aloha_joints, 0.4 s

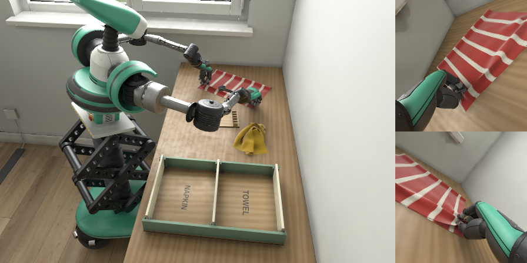R joints 96 65 -104 98 43 -19 48, 640 -254 15, 33 12 -94, 89 30 35, 0, tips 16 54 119, 24 59 126, 3 52 124, -12 50 122, -27 53 110. L joints 89 25 -86 97 50 -84 81, 548 13 19, -14 -3 -99, -98 -14 14, 0, tips 12 -54 118, 24 -54 125, 3 -60 126, -13 -52 122, -28 -53 109. Torso joints 180. Base. Camera -324 -1186 975, 43 62 -66, 82 -57 0
[1.559, 0.442, -1.506, 1.690, 0.879, -1.473, 1.414, 0.00, 0.012, -0.054, 0.118, 0.024, -0.054, 0.125, 0.003, -0.060, 0.126, -0.013, -0.052, 0.122, -0.028, -0.053, 0.109, 1.681, 1.131, -1.823, 1.710, 0.758, -0.339, 0.844, 0.00, 0.016, 0.054, 0.119, 0.024, 0.059, 0.126, 0.003, 0.052, 0.124, -0.012, 0.050, 0.122, -0.027, 0.053, 0.110, 0.180, 0.000, 0.000, 0.000]

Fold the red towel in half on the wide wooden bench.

[1.547, 0.434, -1.508, 1.740, 0.863, -1.537, 1.509, 0.00, 0.020, -0.077, 0.103, 0.020, -0.036, 0.115, 0.005, -0.047, 0.120, -0.013, -0.052, 0.122, -0.028, -0.053, 0.109, 1.757, 1.118, -1.923, 1.676, 0.926, -0.255, 0.674, 0.00, 0.020, 0.078, 0.103, 0.019, 0.035, 0.115, 0.004, 0.045, 0.120, -0.012, 0.051, 0.122, -0.028, 0.054, 0.109, 0.180, 0.000, 0.000, 0.000]
